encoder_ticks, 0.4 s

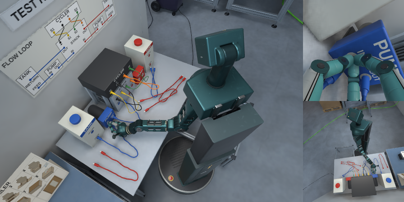R joints -67 6 85 19 -32 52, 337 491 868, 75 62 -22, 63 -60 49, 0, tips 0 -8 153, 7 4 153, -6 4 154. Torso joints 685. Base. Camera -275 332 2055, 49 -13 -86, -36 -93 -6
1282,2113,3017,2269,1688,2642,0,0,-8,153,7,4,153,-6,4,154,685,0,0,2048

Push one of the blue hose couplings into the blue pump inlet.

1300,2152,2964,2305,1693,2601,0,0,-4,151,0,0,150,1,0,150,685,0,0,2048
